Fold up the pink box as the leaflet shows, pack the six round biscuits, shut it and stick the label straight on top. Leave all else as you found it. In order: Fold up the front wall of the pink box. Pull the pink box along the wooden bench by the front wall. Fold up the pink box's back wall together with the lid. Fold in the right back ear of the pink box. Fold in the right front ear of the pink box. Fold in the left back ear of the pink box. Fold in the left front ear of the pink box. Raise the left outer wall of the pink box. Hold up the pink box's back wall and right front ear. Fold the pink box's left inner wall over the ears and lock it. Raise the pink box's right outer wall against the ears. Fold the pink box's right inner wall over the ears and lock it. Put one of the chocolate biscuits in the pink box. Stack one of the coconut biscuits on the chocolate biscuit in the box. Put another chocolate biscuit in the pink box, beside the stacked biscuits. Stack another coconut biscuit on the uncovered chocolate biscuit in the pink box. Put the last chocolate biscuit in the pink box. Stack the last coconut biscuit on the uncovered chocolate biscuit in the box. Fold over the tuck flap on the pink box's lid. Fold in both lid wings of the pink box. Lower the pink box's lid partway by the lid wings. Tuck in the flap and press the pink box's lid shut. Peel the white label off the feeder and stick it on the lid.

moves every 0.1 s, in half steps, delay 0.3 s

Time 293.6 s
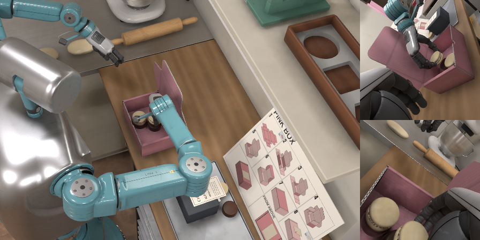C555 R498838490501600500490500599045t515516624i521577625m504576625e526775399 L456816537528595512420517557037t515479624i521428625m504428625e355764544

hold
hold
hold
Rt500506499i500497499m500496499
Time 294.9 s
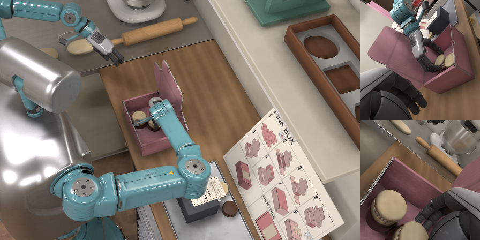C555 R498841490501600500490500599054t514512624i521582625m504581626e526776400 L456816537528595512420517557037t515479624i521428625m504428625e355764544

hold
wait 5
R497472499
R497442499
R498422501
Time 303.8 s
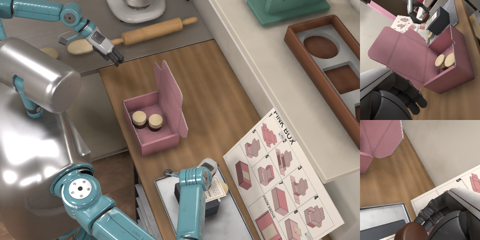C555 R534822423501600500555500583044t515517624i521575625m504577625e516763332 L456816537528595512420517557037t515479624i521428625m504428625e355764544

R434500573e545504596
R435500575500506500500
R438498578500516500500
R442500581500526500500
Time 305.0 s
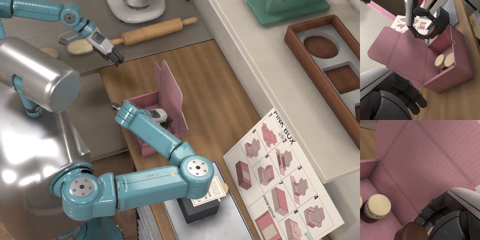C555 R496826472500600500586500552043t515518624i521575625m504577625e524773405 L456816537528595512420517557037t515479624i521428625m504428625e355764544

hold
hold
R502522499
R504544494
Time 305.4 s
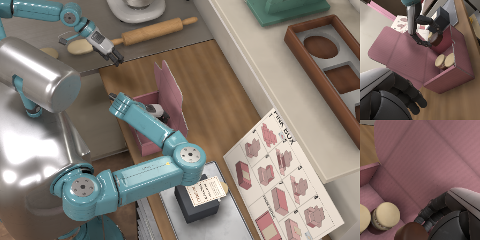C555 R495827474500600500588500548043t515518624i521575625m504577625e523774408 L456816537528595512420517557037t515479624i521428625m504428625e355764544

R504554494
R501552497e497522497
R500552500
R500550500
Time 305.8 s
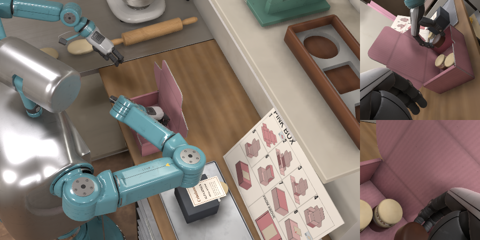C555 R496835474500600500587500548043t515518624i521575625m504577625e522778407 L456816537528595512420517557037t515479624i521428625m504428625e355764544

R500538500
R500524500
R500516500
R500510500
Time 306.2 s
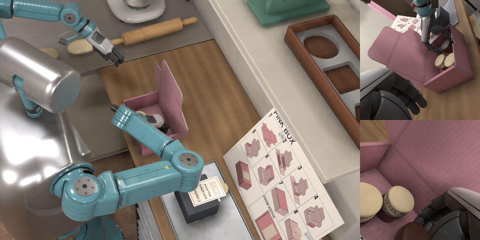C555 R496844474500600500587500549043t515518625i521575625m504577625e521783407 L456816537528595512420517557037t515479624i521428625m504428625e355764544

hold
R500502500
hold
hold
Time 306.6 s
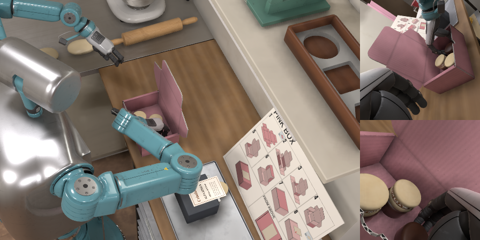C555 R496847474500600500587500549043t515518624i521575625m504577625e521784406 L456816537528595512420517557037t515479624i521428625m504428625e355764544

hold
Rt500506499i500495499
Rt500499500i500499500m500499500
Ri500501500m500501500
Rt500499500i500502500m500502500
Rt500499500i500503500m500503500
Rt500497500i500503500m500504500
Rt500493500i500507500m500507500
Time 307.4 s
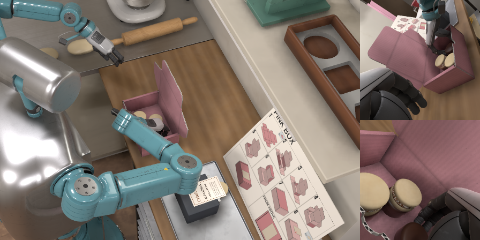C555 R496847474500600500587500549046t515516625i521577625m504577625e521785406 L456816537528595512420517557037t515479624i521428625m504428625e355764544

Rm500505500
hold
hold
hold
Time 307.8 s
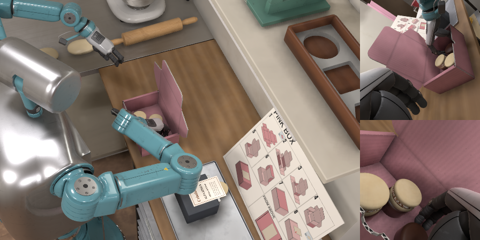C555 R496847474500600500587500549059t515510625i521584625m504584625e521785406 L456816537528595512420517557037t515479624i521428625m504428625e355764544

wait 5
R499462498
R499422498e512456503
R500400500
R500406500
R500440500
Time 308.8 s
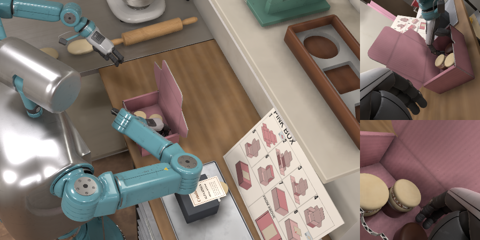C555 R496842473500600500587500549060t515509625i521584625m504584625e522781406 L456816537528595512420517557037t515479624i521428625m504428625e355764544

R500478500
R500498500
hold
hold
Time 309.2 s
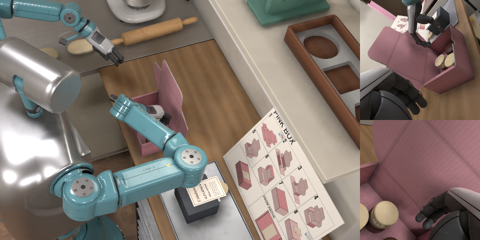C555 R496826473500600500587500549060t515509625i521584625m504584625e523774407 L456816537528595512420517557037t515479624i521428625m504428625e355764544

R500492485501492502500t500495500i500505500m500505500
R500486470502482504500t500492500i500508500m500508500
R503482462500478504500t500493500e522478446
R503484462500478504500
R505488463500478504500
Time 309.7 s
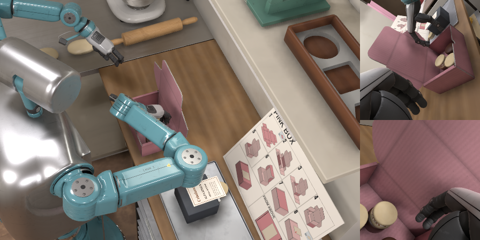C555 R496825471500600500586500552065t515507625i521587625m504587625e525773403 L456816537528595512420517557037t515479624i521428625m504428625e355764544

R509492461500478504500
R513492459500478504500
R512494458500478504500
R514496459500478504500
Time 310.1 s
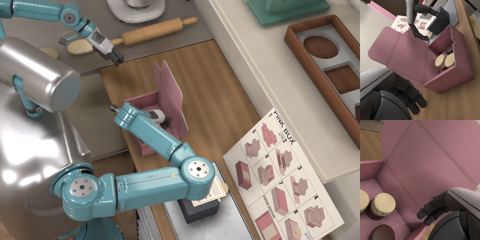C555 R497822463497600500576502565076t515501625i521592625m504592625e529770390 L456816537528595512420517557037t515479624i521428625m504428625e355763544

R520496461500478504500
R522496462500478504500
R521496462500478504500
R523496463500478504500
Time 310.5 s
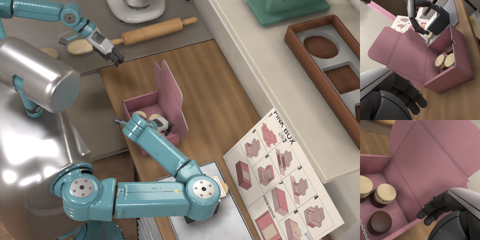C555 R500821454493600499563505578076t515501625i521592625m504592625e531768375 L456816537528595512420517557037t515479624i521428625m504428625e355763544

R526498465501478506500e487484427
R527498466501478506500
R528498466500478504500
R530498469500478504500
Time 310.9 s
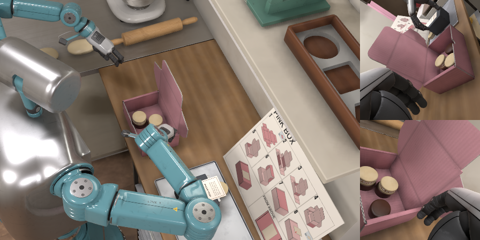C555 R505820446490600498549507587076t515501625i521592625m504592625e529766359 L456816537528595512420517557037t515479624i521428625m504428625e355764544

R533498470500478504500
R534498472500478504500
R534498472500478504500
R534498474500478504500
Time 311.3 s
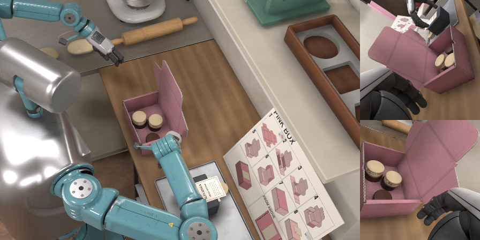C555 R510820440488599497536508593076t515501625i521592625m504592625e525764347 L456816537528595512420517557037t515479624i521428625m504428625e355764544

R538498477500478504500
R539498479500476504500
R539498479502476504500
R539500480501478502500
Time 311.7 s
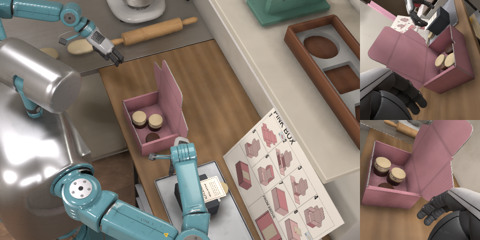C555 R518819434485599494519509598076t515501625i521592625m504592625e522763341 L456816537528595512420517557037t515479624i521428625m504428625e355764544

R538502483499478503500
R539502485500478504500
R542500486500478504500e506498515
R543502488500478504500
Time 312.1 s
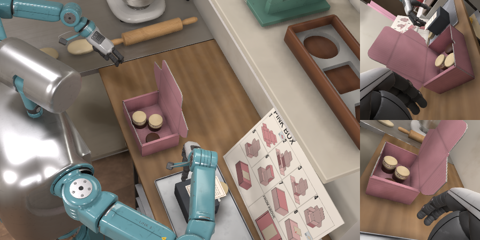C555 R527819430483598492502509600076t515501625i521592625m504592625e522764340 L456816537528595512420517557037t515479624i521428625m504428625e355764544

R542502492500476504500
R542504492499476503500
R546504495499476503500
R560510497500474504500
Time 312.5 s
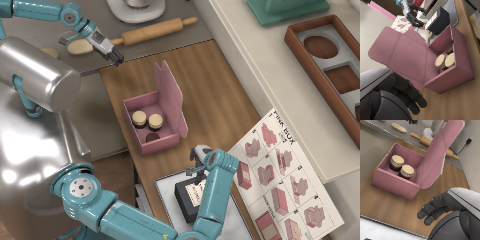C555 R534819427481598490488508599076t515501625i521592625m504592625e523764344 L456816537528595512420517557037t515479624i521428625m504428625e355763544

R575516502500470504500
R578530507500480504500
R570544510
R548562509499498498500e509522555
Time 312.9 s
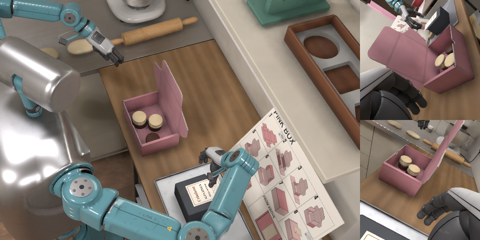C555 R548821427480597486467507594076t515501625i521592625m504592625e527767355 L456816537528595512420517557037t515479624i521428625m504428625e355763544

R526572504
R512550501
R504520500
hold
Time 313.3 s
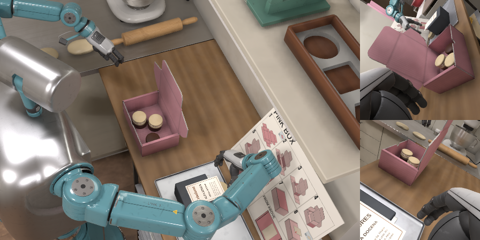C555 R558833429480597485463506593076t515501625i521592625m504592625e530772367 L456816537528595512420517557037t515479624i521428625m504428625e355764544

hold
hold
R494524496
R488548492
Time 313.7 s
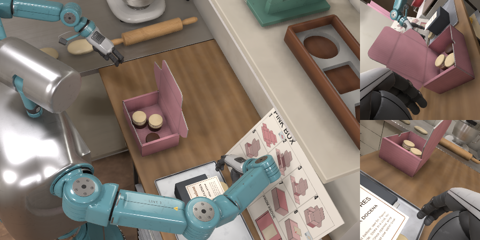C555 R558835429480597485463507593076t515501625i521592625m504592625e530773368 L456816537528595512420517557037t515479624i521428625m504428625e355764544

R488552492
R490542493
R493530494
R494522496
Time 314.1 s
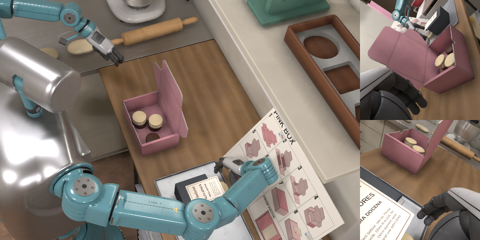C555 R557842428480597485463507593076t515501625i521592625m504592625e529777367 L456816537528595512420517557037t515479624i521428625m504428625e355764544

hold
R500504500
hold
hold
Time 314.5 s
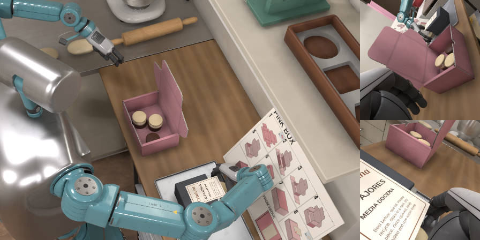C555 R555847427480597485463507593076t515501625i521592625m504592625e528779366 L456816537528595512420517557037t515479624i521428625m504428625e355764544

Rt500502500i500497500m500497500
Rt500504500i500495500m500495500
Rt500504500i500495500
Rt500504500i500495500m500495500
Rt500504500i500495500m500495500
Rt500504500i500495500m500495500
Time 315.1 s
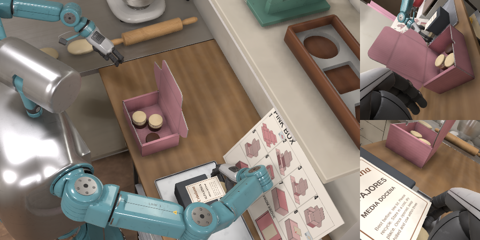C555 R556848427481597485463507593068t515504625i521587625m504588625e528779366 L456816537528595512420517557037t515479624i521428625m504428625e355764544

Rt500504500i500495500m500495500
Rt500504500i500495500m500495500
Rt500504500i500495500m500495500
Rt500504500i500495500m500495500
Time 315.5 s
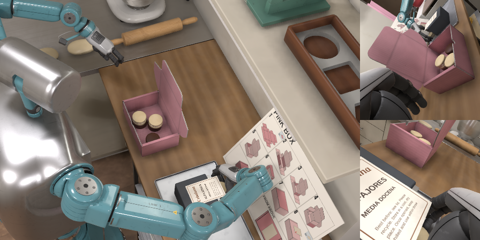C555 R556848427481597485463507593059t515508625i521582625m504583625e528779366 L456816537528595512420517557037t515479624i521428625m504428625e355764544

Rt500504500i500495500m500495500
Rt500504500i500495500m500495500
Rt500499500i500499500m500495500
Rt500503500i500499500m500501500
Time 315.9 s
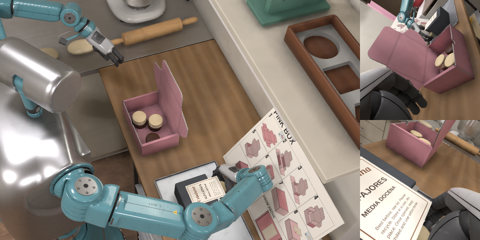C555 R556848427481597485463507593050t515512625i521576625m504577625e528779366 L456816537528595512420517557037t515479624i521428625m504428625e355764544

Rt500508499i500496499m500500499
Rt501514499i500493499m500499500
Rm500497500
Rt501513499i499491499m500495500
Rm500494499
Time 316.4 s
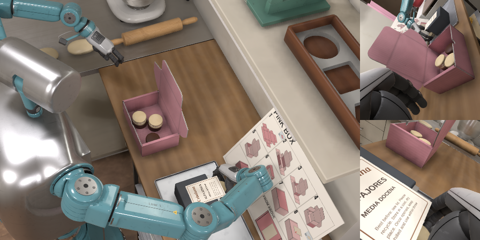C555 R556848427481597485463507593047t515514624i522575625m504576625e528779367 L456816537528595512420517557037t515479624i521428625m504428625e355764544

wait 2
R502490499
R503478501
R510470507
R518466512
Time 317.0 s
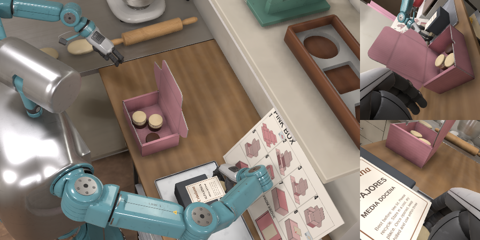C555 R556847427481597485463507593046t515514625i521575626m504575626e528779366 L456816537528595512420517557037t515479624i521428625m504428625e355764544

R524458515e508478527
R523446516
R515436513
R500430509
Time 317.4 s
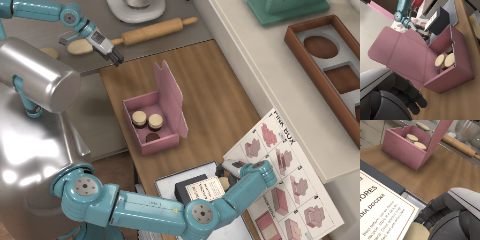C555 R560838429481597485463507593046t515514625i521575626m504575626e529776369 L456816537528595512420517557037t515479624i521428625m504428625e355764544

R476432495
R455442483
R436458478e489474426
R424474481500504500500
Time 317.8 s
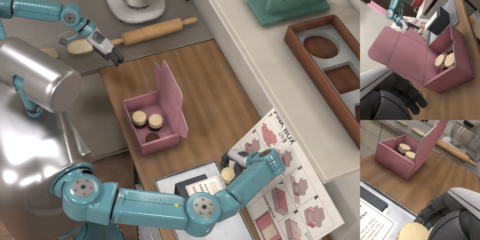C555 R558825430481597485463507593046t515514625i521575626m504575626e530770368 L456816537528595512420517557037t515479624i521428625m504428625e355764544

R418486488499516503500
R419492494501526502500
R431496502501528502500
R448498506501526502500
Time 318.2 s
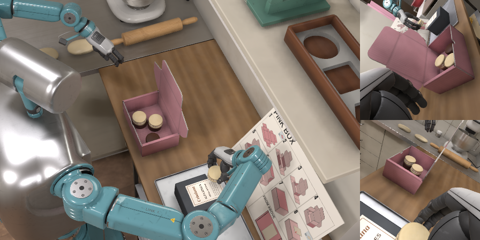C555 R544820426481597485468508594046t515514625i521575626m504575626e527765352 L456816537528595511420517557037t515479624i521428625m504428625e355764544

R458498508501524502500
R459500507501522502500
R459500512501522502500
R460500513500522500500
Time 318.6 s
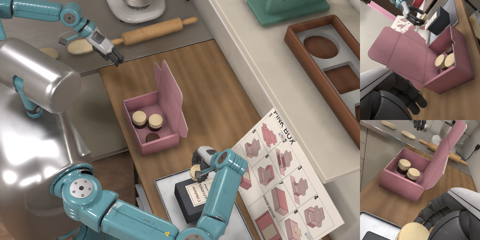C555 R532819427478597489486508599046t515514625i521575626m504575626e523765343 L456816537528595512420517557037t515479624i521428625m504428625e355764544

R461500515502522499500e493490488
R462502517503522501500
R463500521501522502500
R464502522500522500500
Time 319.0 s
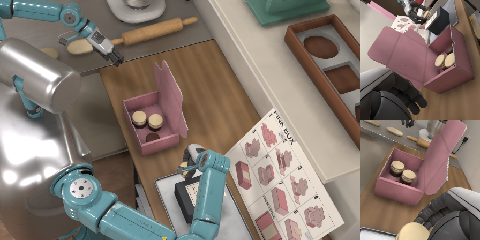C555 R523819430476597493502507600046t515514625i521575626m504575626e521764339 L456816537528595512420517557037t515479624i521428625m504428625e355764544

R466500526500524500500
R466502526500524500500
R468502527500522500500
R471502528500522500500
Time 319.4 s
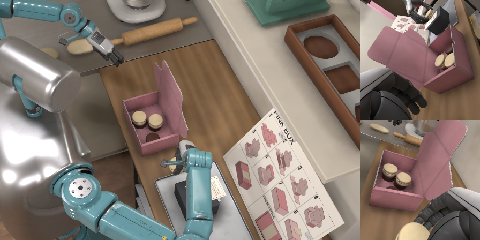C555 R515819435475597498521507598046t515514625i521575626m504575626e522763340 L456816537528595512420517557037t515479624i521428625m504428625e355763544

R471502528501522502500
R470502531501522502500t500513498
R473502532500524500500e518500540
R475500533500524500500
